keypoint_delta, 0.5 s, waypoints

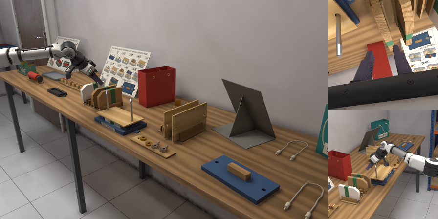R -340 370 1340, 43 78 45, -63 -9 77, 37. Base. Camera 550, 0 37 93, 100 1 0

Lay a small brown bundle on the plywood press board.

R507500528490511485482522478 B500500500
